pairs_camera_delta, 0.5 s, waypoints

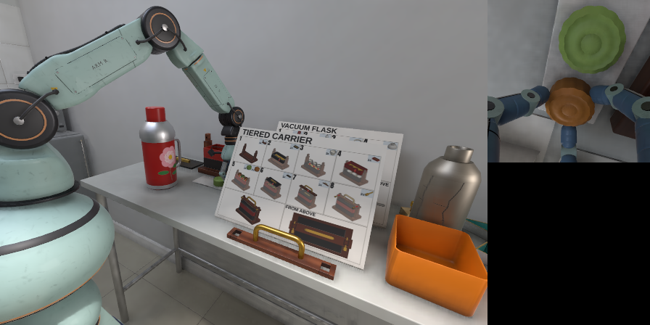R -39 75 878, 3 98 20, 69 -16 70, 47, tips 0 -31 146, 28 17 146, -27 15 147. Base. Camera 1238, 3 -95 -32

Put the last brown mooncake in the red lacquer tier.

position x=-30 y=-94 z=-16 rotation rx=+2.2 ry=+27.4 rz=+8.3 grip=-14 thumb thumb_x=+0 thumb_y=+8 thumb_z=-2 index index_x=-11 index_y=-6 index_z=-4 middle middle_x=+11 middle_y=-7 middle_z=-4 | base forward=+0 left=+0 turn_left=+0.0
